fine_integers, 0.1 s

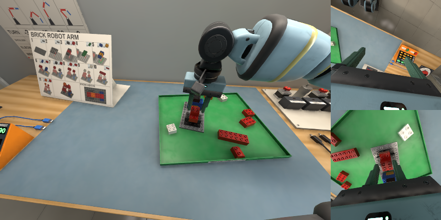R 519 -146 88, 1 0 -100, 34 94 0, 37. L 334 350 319, 0 0 -100, 0 100 0, 110. Base. Head -5 45. Camera 243 -7 366, 70 -6 -71, -9 -100 0
51938,-14603,8833,5417,30892,38,3745,33364,34973,31915,-20,31413,-3,11000,0,0,0,-912,7897

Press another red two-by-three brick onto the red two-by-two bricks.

51638,-16635,11770,4514,31039,41,3745,33350,34969,31916,-21,31412,-2,11000,7,5,1,-908,7894
